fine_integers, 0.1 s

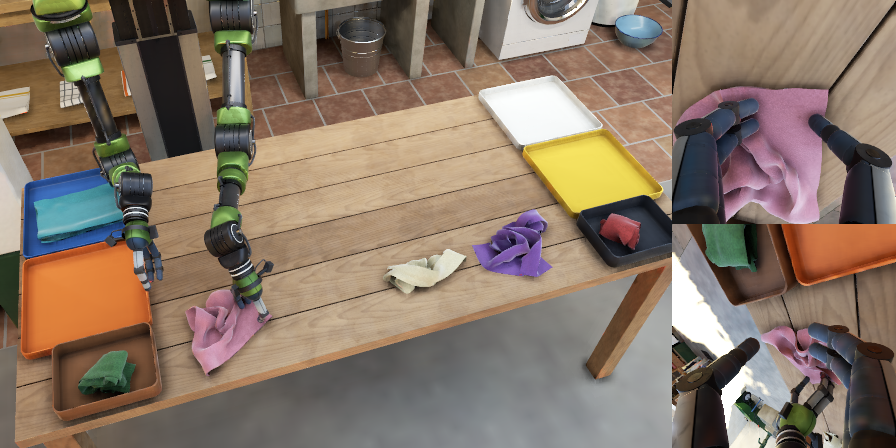R 706 -152 152, 58 1 -82, -79 25 -56, 50, tips 0 -34 146, 12 32 147, -12 33 147. L 781 75 22, 1 1 -100, 91 41 1, 51, tips 0 34 145, 12 -34 147, -12 -33 147. Base. Camera 1739 4 1393, -64 20 -74, 31 95 0
70567,-15154,15184,-15997,20593,-4955,5002,0,-3428,14564,1151,3248,14657,-1152,3320,14660,78085,7469,2247,17014,26325,195,5054,0,3420,14542,1152,-3369,14714,-1152,-3320,14677,0,0,0

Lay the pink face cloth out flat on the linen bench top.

70561,-15158,15182,-15997,20592,-4955,5043,0,-3471,14535,1151,3259,14655,-1152,3346,14662,78030,7490,1739,16443,26701,193,5074,0,3425,14542,1152,-3334,14710,-1151,-3268,14673,4,0,1
